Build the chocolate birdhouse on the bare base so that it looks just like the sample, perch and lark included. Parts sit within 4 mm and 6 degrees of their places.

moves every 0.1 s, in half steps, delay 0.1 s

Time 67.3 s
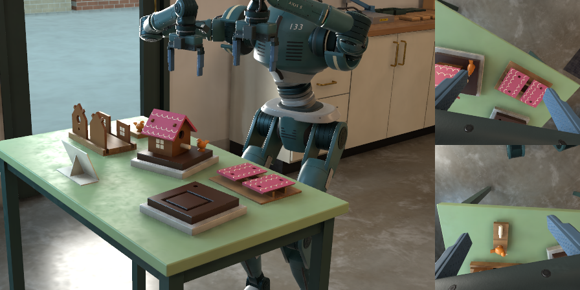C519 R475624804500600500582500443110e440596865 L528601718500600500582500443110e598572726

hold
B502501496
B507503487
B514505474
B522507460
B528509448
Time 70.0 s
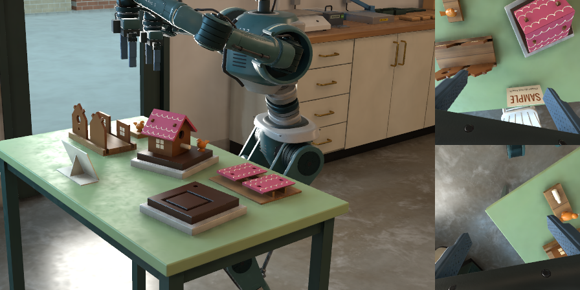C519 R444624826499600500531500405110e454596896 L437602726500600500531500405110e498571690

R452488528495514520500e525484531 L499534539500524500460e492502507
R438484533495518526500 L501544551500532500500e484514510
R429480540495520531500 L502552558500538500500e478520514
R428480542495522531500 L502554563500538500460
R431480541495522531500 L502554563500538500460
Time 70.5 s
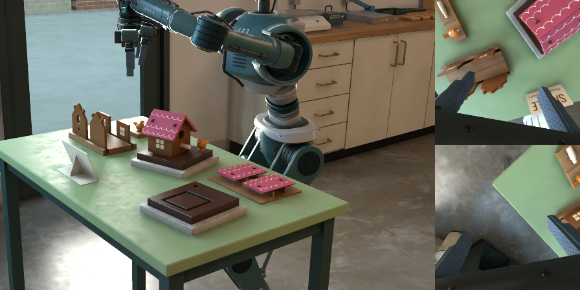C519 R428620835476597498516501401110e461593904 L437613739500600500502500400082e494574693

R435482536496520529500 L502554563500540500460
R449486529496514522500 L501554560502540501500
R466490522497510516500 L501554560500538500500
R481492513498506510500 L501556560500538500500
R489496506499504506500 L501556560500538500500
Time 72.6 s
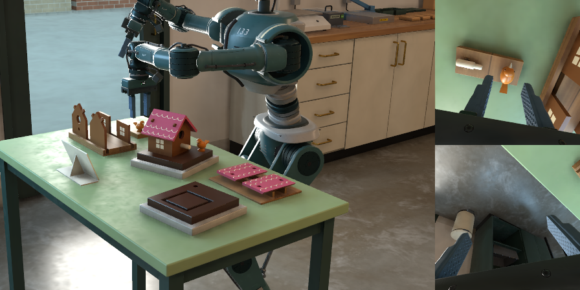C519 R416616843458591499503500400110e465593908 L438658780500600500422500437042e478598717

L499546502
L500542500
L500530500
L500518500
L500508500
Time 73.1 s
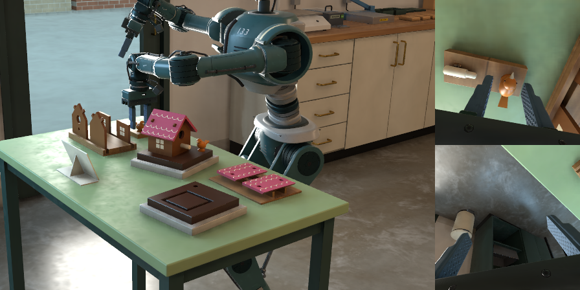C519 R416616843458591499503500400110e465593908 L438667780499600500422499437042e478603717

hold
hold
L500500500500500500492
hold
L500500500500500500492
L500500500500500500492
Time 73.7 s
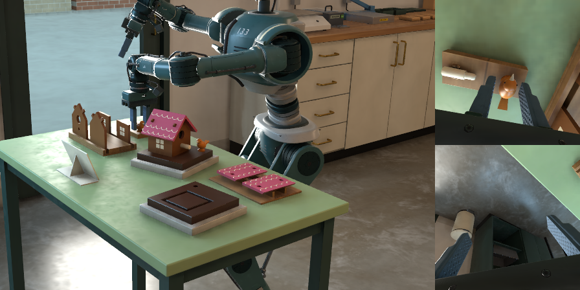C519 R416616843458591499503500400110e465593908 L438668780499600500422499437031e478603717

L500500500500500500492
L500500500500500500492
hold
L500500500500500500492
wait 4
L501482498
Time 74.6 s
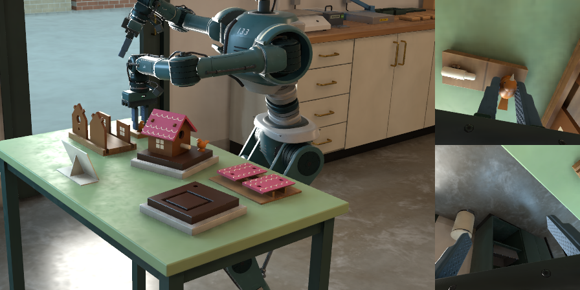C519 R416616843458591499503500400110e465593908 L438668780499600500422499437022e478603717

L503462495
L506442483
L512430470e509456467
L515414458500498500500
L516402452
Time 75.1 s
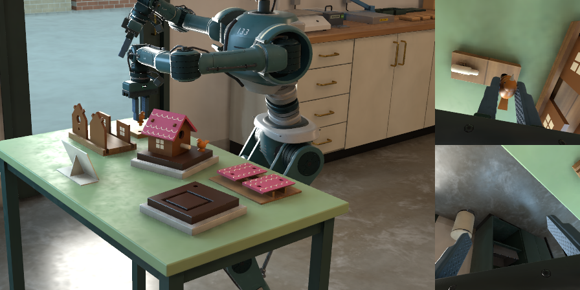C519 R416617843458591499503500400110e465594908 L440655776499600500422499437022e480595710

L518398447
L522404442499498497500
L528414434
L533426423e543464441
L537442411500498500500e553472432
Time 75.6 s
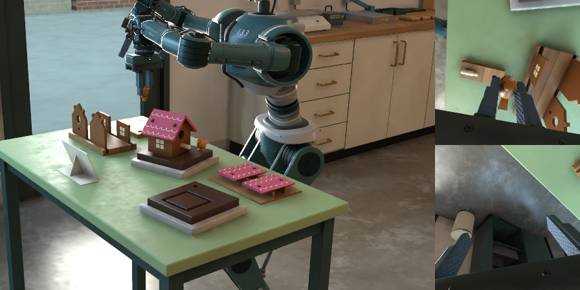C519 R416616843458591499503500400110e465594908 L445630760499600500423499436022e489584696

L538458403500496500500e561484429
L540474399e568498430
L539482397501498498500e577502430
L542492396501496498500
L542498394
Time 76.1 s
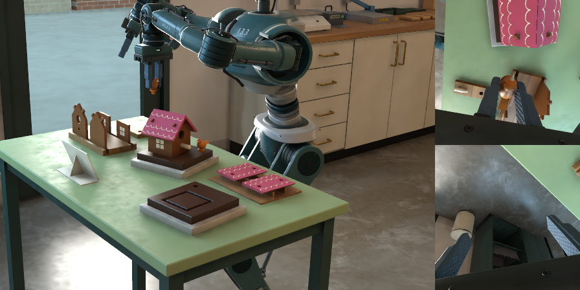C519 R416616843458591499503500400110e465593908 L455621735499600501425500434022e507583678

L542502394498498499500
L541502393498498499500
L541502393498496499500
L541502393500496500500e588512468
L542502394e587510474
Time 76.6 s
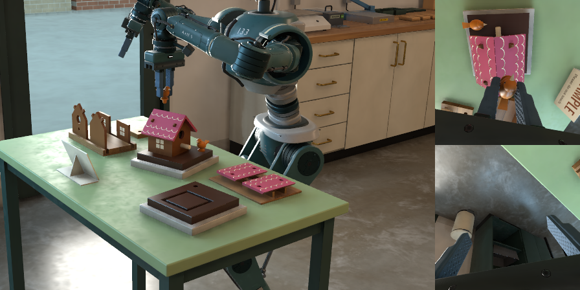C519 R416616843458591499503500400110e465593908 L466622707499600501427500432022e530587666

L542502394500498500500e584506481
L542506394498496499500e577512487
L540512395498496499500e568514492
L541522398
L540532399500498500500
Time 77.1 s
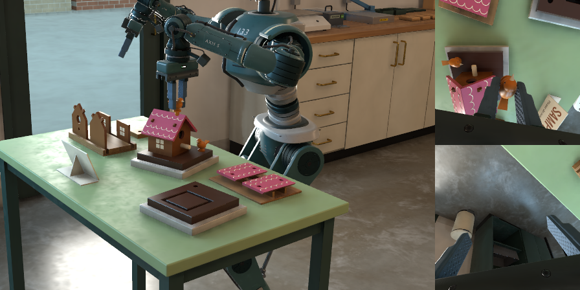C519 R416616843458591499503500400110e465593908 L477624679499600501429500430022e549590663

L537546405500496500500
L532558411
L530574421
L527586431498498499500
L524588438
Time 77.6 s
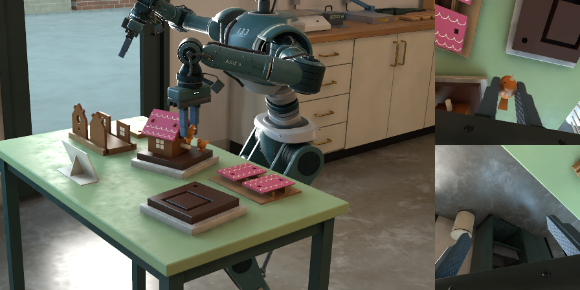C519 R416616843458591499503500400110e465593908 L485639656499600501430500429022e560595663

L520582447499498502500
L515566463
L510548478
L504528491
L500516496
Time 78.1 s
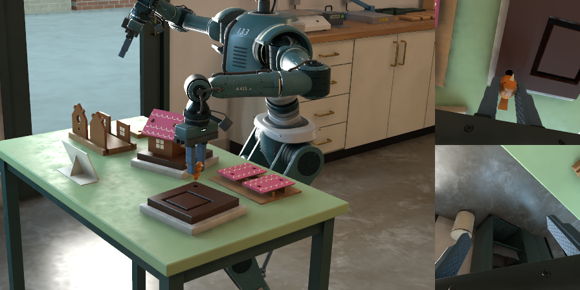C519 R416616843458591499503500400110e465593908 L490656646499600501431500428022e563597663

hold
L500502500
hold
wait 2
L500504500
L498506499499498497500
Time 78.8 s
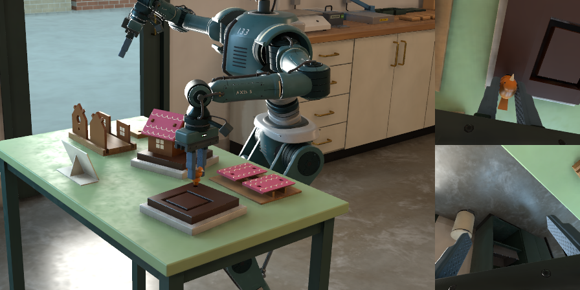C519 R416616843458591499503500400110e465593908 L490658645499600501431500428022e563597663

L498508499
L499510502
L502512501
L500512500
L501512498
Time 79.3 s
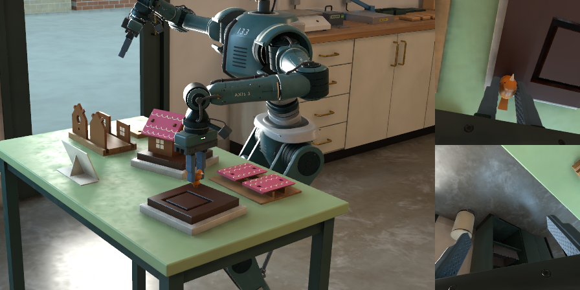C519 R416616843458591499503500400110e465593908 L489660645500600500431500427022e562597663

L500510500
hold
L500502500
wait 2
L500502500500500500514
L500502500500500500511
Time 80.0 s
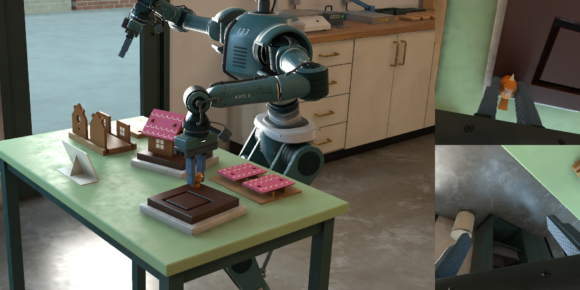C519 R416616843458591499503500400110e465593908 L489662645500600500431500427022e562598663

hold
hold
L500490500
L500470500
L497454501
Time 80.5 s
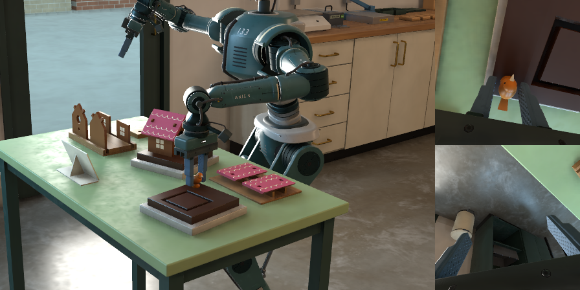C519 R416616843458591499503500400110e465593908 L489661645500600500431500427033e562597663

L493450506
L482450520500502500500
L466450540
Re501500498 L451450559500502500500e460486495
L439454571500502500500
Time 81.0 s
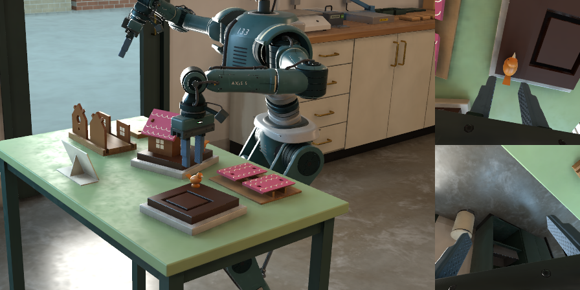C519 R416616843458591499503500400110e465594908 L484647651500600500431500428033e557595663

L433458577500504500495
L432466581
L429468582500504500500
L429474582e422486510
L430478580502504501500e421482514
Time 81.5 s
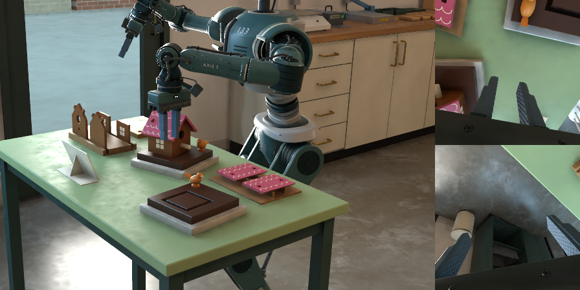C519 R416616843458591499503500400110e465594908 L467638672500600500428500430028e539593664

L430478580
L429480582500504500500
L429480582500504500500
L429480582500504500500
L430480584
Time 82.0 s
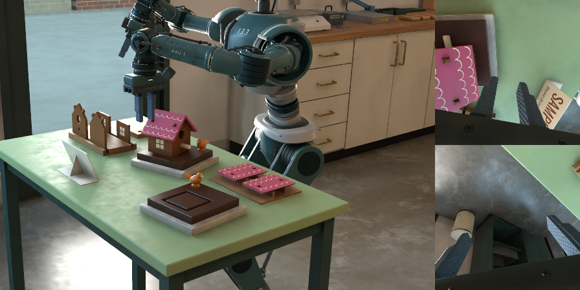C519 R416616843458591499503500400110e465594908 L451633691500600500427500432028e521590669

L430480584500504500500
L428482584e424480555
L428486584501504503500
L428490584
L428498584500504500500
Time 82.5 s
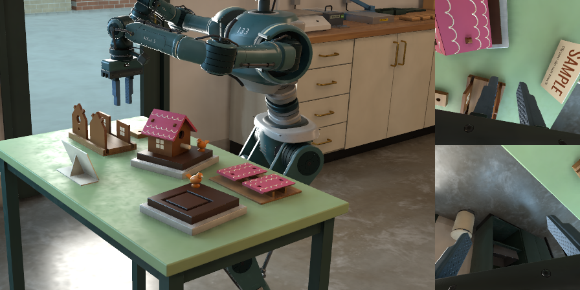C519 R416616843458591499503500400110e465594908 L431628715500600500424500435028e496586687

L429508582500504500500
L433524577
L440540567499502502500
L453546553
L466540535499502502500
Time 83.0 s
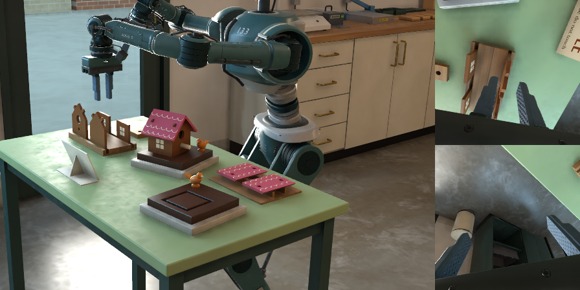C519 R416616843458591499503500400110e465594908 L414633735500600500423501436028e482589708

L481528518
L492520507
L497512501
hold
L500500500
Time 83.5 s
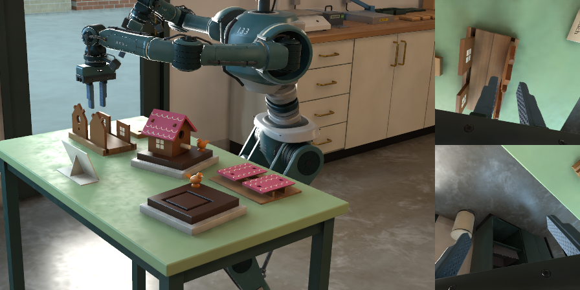C519 R416616843458591499503500400110e465594908 L410639739500600500422500437028e480591711

hold
hold
L500516500
L501532498500502500500e499508497
L501548498
L500550500
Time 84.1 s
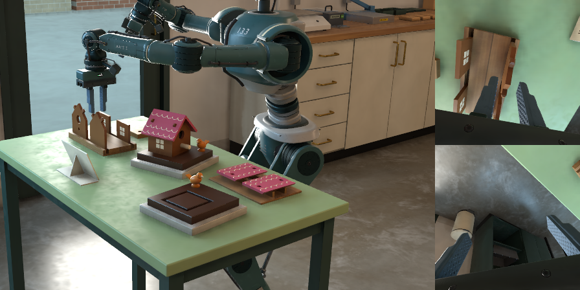C519 R416617843458591499503500400110e465594908 L410643739500600500422500438028e480592711

L502546501
L500534500
L500522500
L500514500
hold
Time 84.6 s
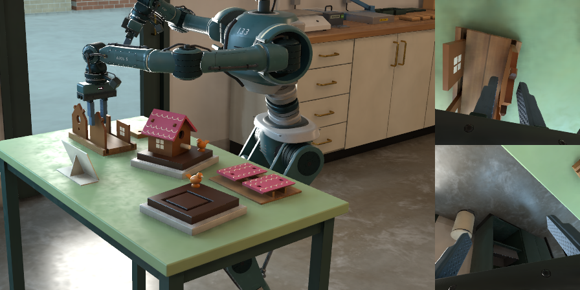C519 R416616843458591499503500400110e465594908 L410653739500600500422500438028e480597710

hold
hold
L500500500500500500472
hold
hold
hold
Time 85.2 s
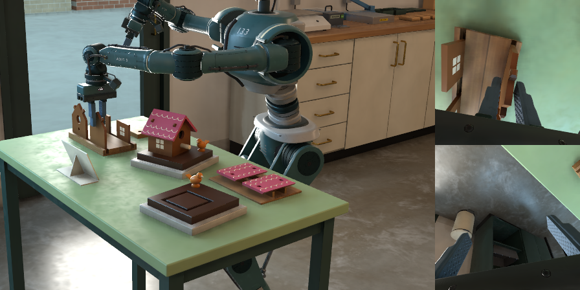C519 R416616843458591499503500400110e465594908 L411653739500600500422500438012e480597710

hold
hold
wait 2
L500482500
L502466496
L508456484
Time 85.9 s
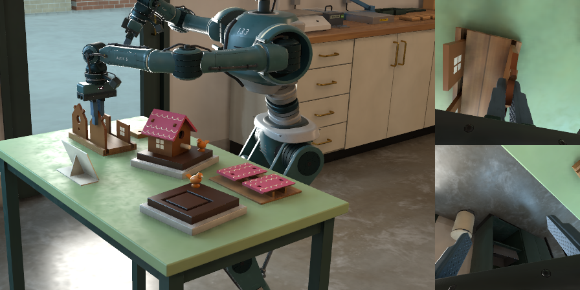C519 R416616843458591499503500400110e465594908 L411650738500600500422500438008e480596710

L520456467
L529444447500498500500
L538436432e537464438
L544440419502496501500
L550452411
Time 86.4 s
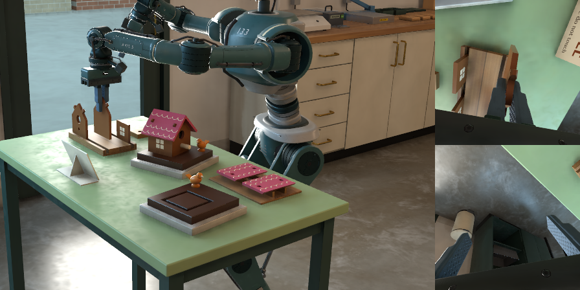C519 R416616843458591499503500400110e465594908 L418636724499600500423499436008e488589696

L552464407502498501500
L553474405502498501500
L553484404502496501500
L554490402e565494446
L556494403500498500500
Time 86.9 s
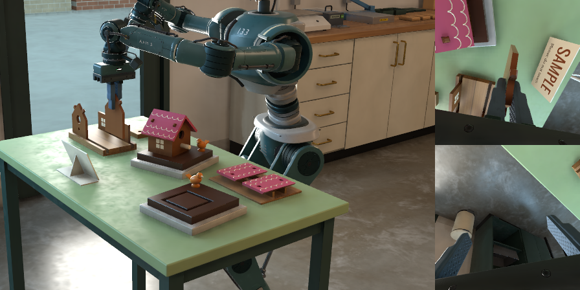C519 R416616843458591499503500400110e465594908 L432629699498600502424500434008e505588679

L556494403500496500500
L556496403502496501500
L554496402
L555496400500498500500
L557496401500496500500e557500476
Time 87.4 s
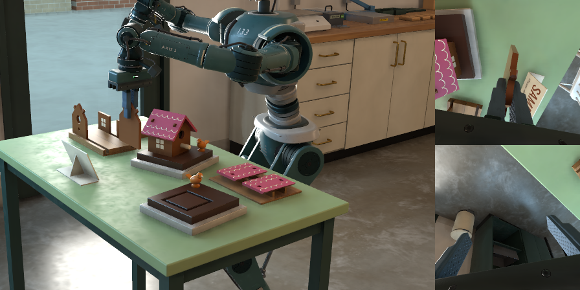C519 R416616843458591499503500400110e465594908 L446628673497600503426500433008e521589669

L557498401502496501500e556498480
L555498400e549498485
Re502498501 L552500401502498501500e538502489
L552502403499496502500e537502491
L554506402499496502500
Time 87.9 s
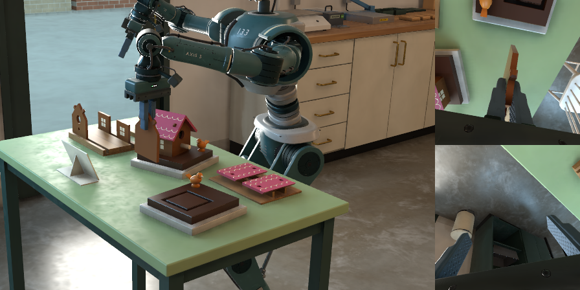C519 R416616843458591499503500400110e465593908 L460628647496600504428500431008e533589665

L556512403
L553518404502498501500
L553526405502496501500
L549536413
L543544425
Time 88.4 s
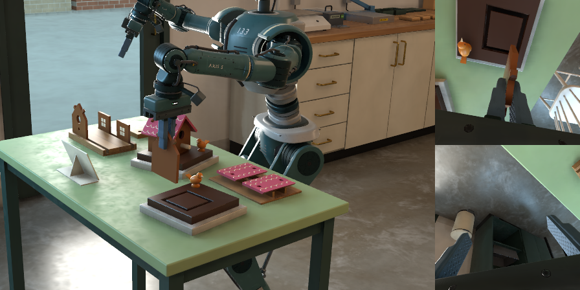C519 R416616843458591499503500400110e465593908 L474634622495600506430501429008e536591664

L530542445497498501500
L519534465
L508522482
L503514495500500500500
L498506499
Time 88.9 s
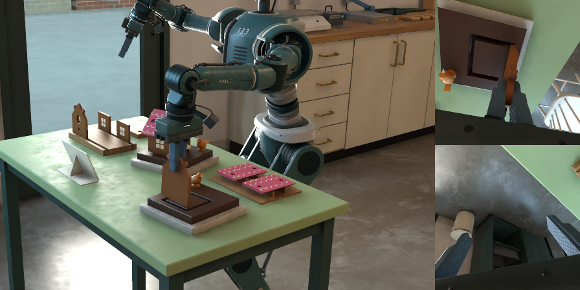C519 R416616843458591499503500400110e465593908 L479642614494600505430500428008e534594665

hold
hold
hold
L499504502
L499508502
L502510501
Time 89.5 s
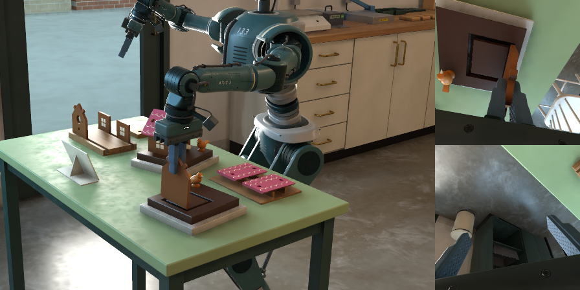C519 R416616843458591499503500400110e465593908 L479643614494600505430500428008e534594665

L503510499500498500500
L501510498498498499500
L498510499497500497500
L497510501495500496500
L495512502494500493500
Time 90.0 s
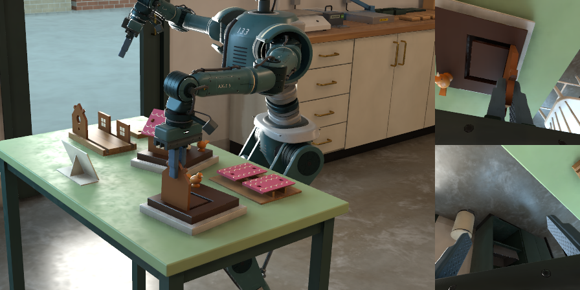C519 R416616843458591499503500400110e465593908 L479646614496600503431500428008e534595665

L495512502494500495500
L495510502495500496500
hold
hold
hold
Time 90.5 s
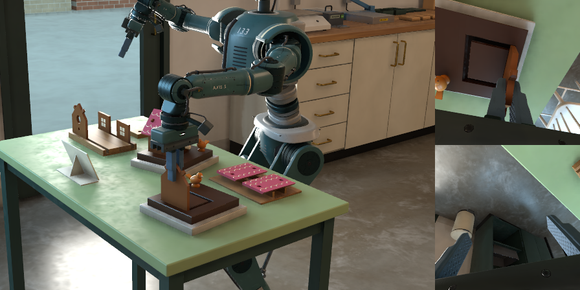C519 R416616843458591499503500400110e465593908 L478648614500600500431500428008e533596665

L498502499499500502514
L498502499499500502512
hold
hold
L502490501
L502470501
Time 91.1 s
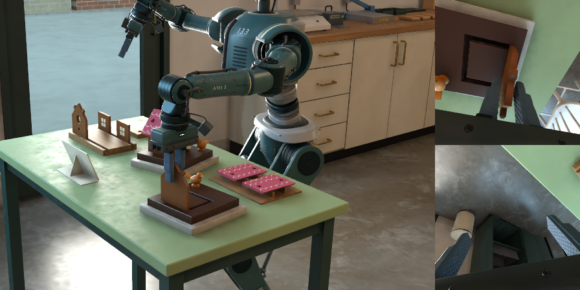C519 R416616843458591499503500400110e465593908 L478648614499600500431500428020e534596665

L499450502
L498440504e493470501
L493442515
L489452534
L479458561500502500500
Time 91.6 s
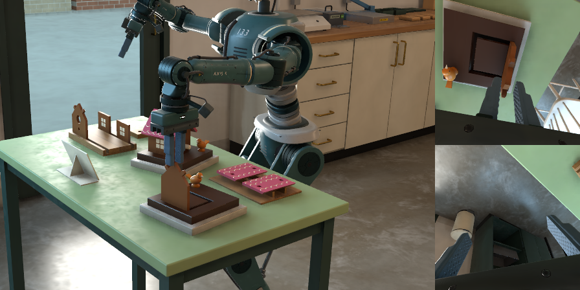C519 R416617843458591499503500400110e465594908 L477636616499600500431499428020e534591665

L471458581
L463460593501502498508
L462472601501502498500
L460488605500504500500
L462498606e496496500
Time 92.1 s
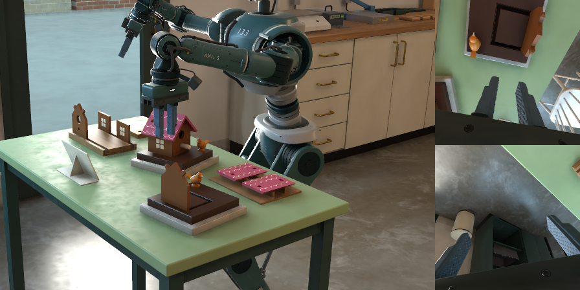C519 R416616843458591499503500400110e465594908 L469626639500600499429499429028e537589664

L461504608503502499500e488496503
L459508607503502499500e478500505
L459514607503504499500e468502507
L459514607
L459514607500504500500
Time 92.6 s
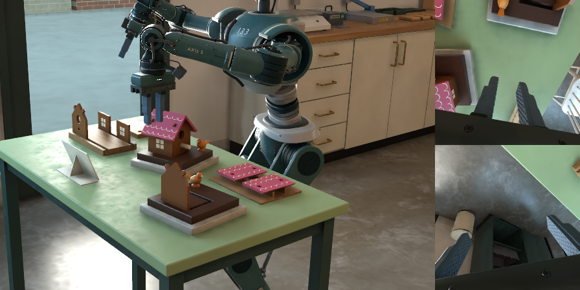C519 R416617843458591499503500400110e465593908 L459628667500600500427500431028e531589666

L459514607
L462516606502502501500
L462516606502502501500e446500521
L462514606502504501500e442498526
L462514606500504500500e437496532
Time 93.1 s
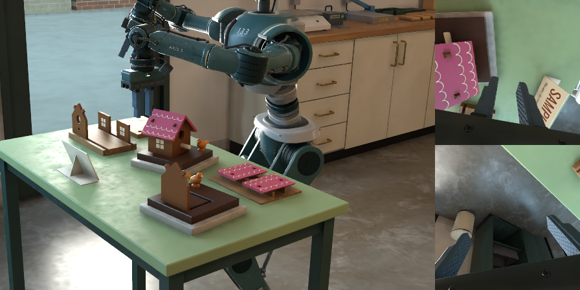C519 R416616843458591499503500400110e465593908 L449631695500600499426499433028e517589671

L462516606e434498538
L460516605500504500500
L461518603
L461522603
L461526603502502501500
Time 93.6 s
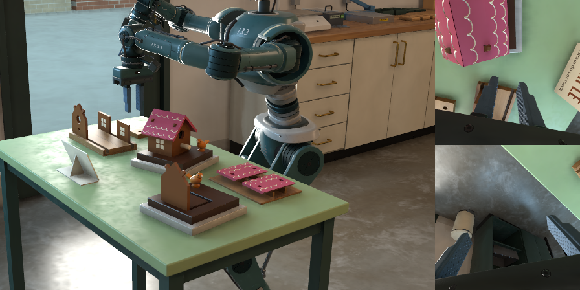C519 R416616843458591499503500400110e465593908 L439636722500600499424500435028e500590683

L461532603502504501500e438508564
L464538598
L467544590499502502500
L473544573499502502500
L480536553500502500500
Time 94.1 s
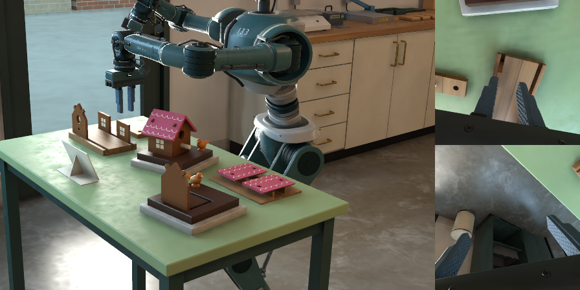C519 R416616843458591499503500400110e465593908 L430645748500600499423499437028e486594700

L488526530
L496518514
L499510502
L500504500
hold
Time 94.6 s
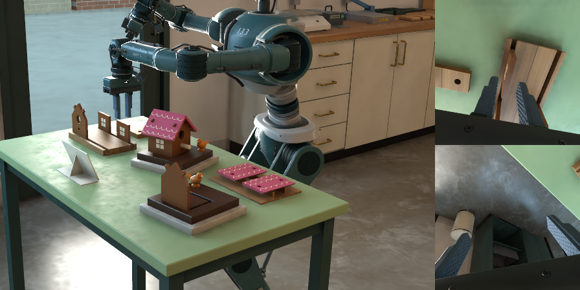C519 R416616843458591499503500400110e465593908 L428651753500600499422500437028e484596703

hold
hold
L501518498
L501534498500502500500
L501542498
L498536499
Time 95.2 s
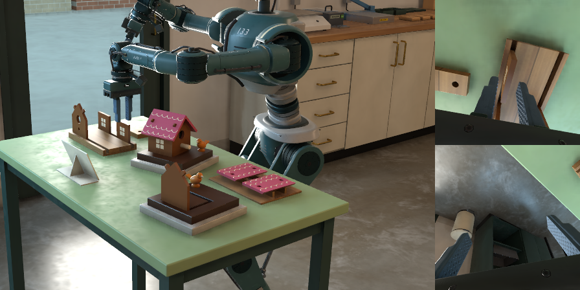C519 R416616843458591499503500400110e465593908 L428655753500600499422500438028e484599703

L500528500
L500518500
hold
hold
L500500500500500500472
